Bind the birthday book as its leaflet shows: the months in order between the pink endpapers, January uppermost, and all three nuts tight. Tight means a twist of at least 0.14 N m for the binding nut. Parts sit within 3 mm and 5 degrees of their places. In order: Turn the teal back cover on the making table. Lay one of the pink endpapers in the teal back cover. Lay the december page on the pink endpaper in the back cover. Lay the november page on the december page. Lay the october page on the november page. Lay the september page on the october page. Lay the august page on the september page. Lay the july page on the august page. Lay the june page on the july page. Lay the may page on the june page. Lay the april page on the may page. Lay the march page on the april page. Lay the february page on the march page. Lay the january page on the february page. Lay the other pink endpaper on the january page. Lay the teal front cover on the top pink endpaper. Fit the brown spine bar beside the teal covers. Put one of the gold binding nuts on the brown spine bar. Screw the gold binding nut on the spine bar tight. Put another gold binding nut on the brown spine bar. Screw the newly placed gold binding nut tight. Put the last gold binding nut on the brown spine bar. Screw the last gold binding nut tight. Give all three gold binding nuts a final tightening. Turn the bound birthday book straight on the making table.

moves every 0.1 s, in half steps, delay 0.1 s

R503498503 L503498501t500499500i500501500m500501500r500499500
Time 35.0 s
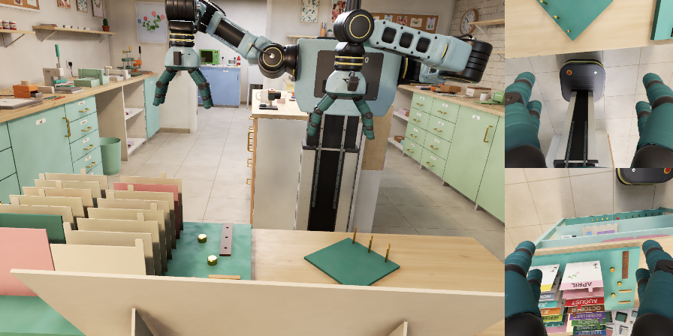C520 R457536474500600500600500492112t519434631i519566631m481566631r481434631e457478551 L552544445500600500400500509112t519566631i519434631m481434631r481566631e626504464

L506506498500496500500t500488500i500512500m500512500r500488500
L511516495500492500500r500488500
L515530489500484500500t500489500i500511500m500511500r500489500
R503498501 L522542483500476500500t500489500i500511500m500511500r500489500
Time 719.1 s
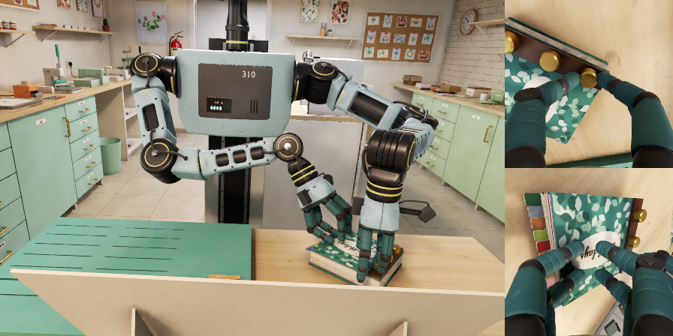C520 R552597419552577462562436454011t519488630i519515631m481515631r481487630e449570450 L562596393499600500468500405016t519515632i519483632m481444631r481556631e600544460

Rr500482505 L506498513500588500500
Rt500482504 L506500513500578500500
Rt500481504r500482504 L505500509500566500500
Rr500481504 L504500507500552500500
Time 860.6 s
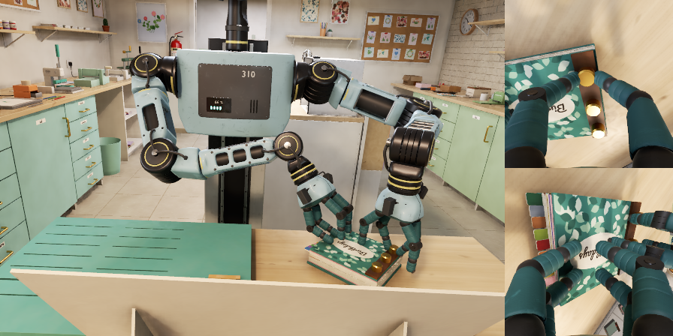C520 R552596419552577462562436454014t519485631i519515631m481515631r481485631e450569450 L576597405499600499561500421010t520511633i519485633m481444631r481556631e609541474

L499500503499520498500
hold
Lt498497497
Lt497496495
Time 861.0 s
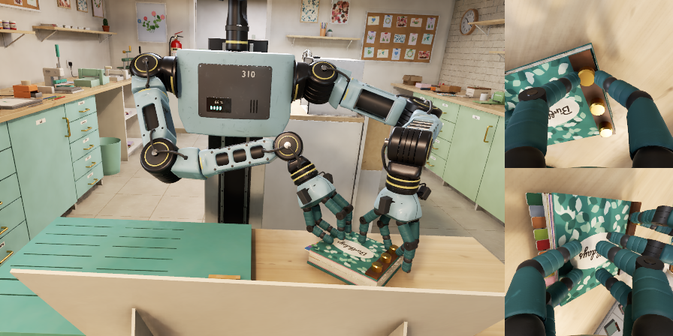C520 R552596419552577462562436454014t519485631i519515631m481515631r481485631e450569450 L576597405499600499550499414010t520511633i519485633m481444631r481556631e609541474

Lt496496495
L502502499500500500500t497492494
Lt499489495
Lt501487496
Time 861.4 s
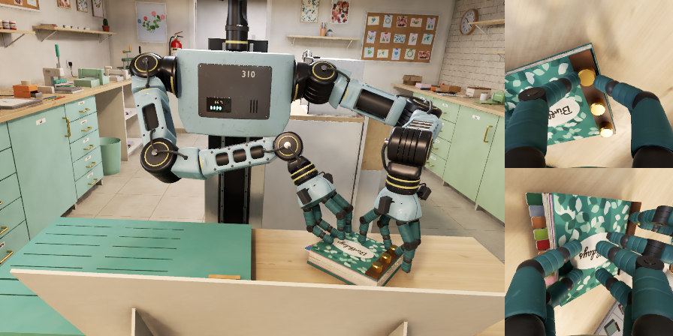C520 R552596419552577462562436454014t519485631i519515631m481515631r481485631e450569450 L576597405499600499550500414011t516512629i519485633m481444631r481556631e609541474

Lt500507498i500492500
L501502502t500509497i500493499
Lt500507496
Lt500509500i500494499
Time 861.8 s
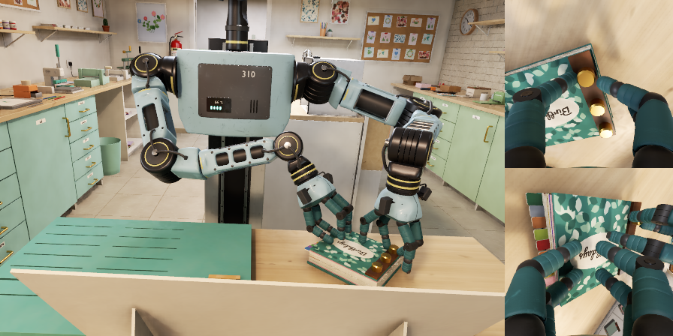C520 R552596419552577462562436454014t519485631i519515631m481515631r481485631e450569450 L576597405499600499550500413022t516517627i519479633m481444631r481556631e609541474

Lt501505503i500497499
Lt502503504
hold
hold
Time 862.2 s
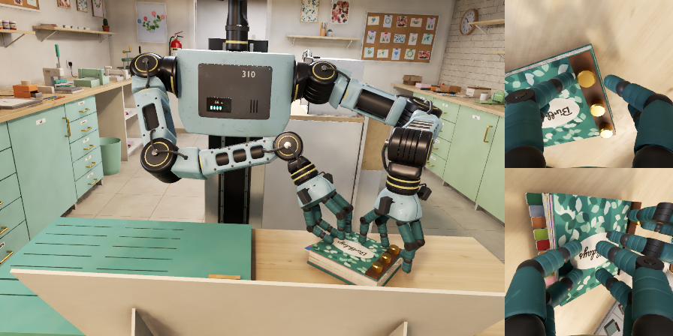C520 R552596419552577462562436454014t519485631i519515631m481515631r481485631e450569450 L576597405499600499550499414031t518523630i519476632m481444631r481556631e609541474

Lt501499501
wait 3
Rt500484504 L497498499
L494498495
L491496492500498500500
L490498487500494500500
L486498481500490500500
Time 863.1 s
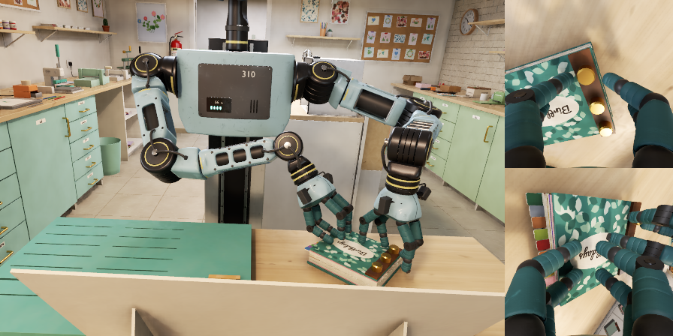C520 R552596419552577462562436454014t519485631i519515631m481515631r481485631e449569450 L576597405499600499550499414030t519522631i519476632m481444631r481556631e609542474

L483498478500486500500
L482498476500482500500
L481498472500478500500
L480498471500474500500
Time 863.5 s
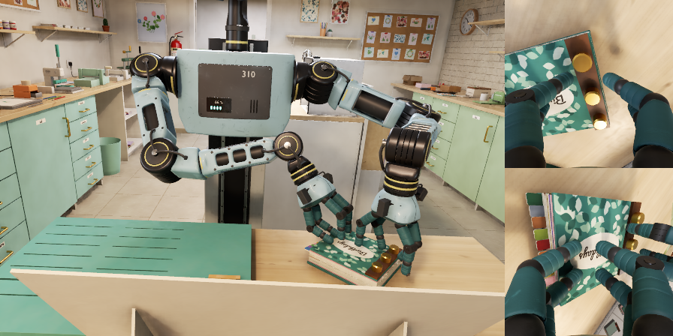C520 R552596419552577462562436454014t519485631i519515631m481515631r481485631e449569450 L574596402499600499555500417030t519522631i519476631m481444631r481556631e607543470

L480498469500468500500
L480500469500464500500
L479500467500462500500
L479500467499460498500
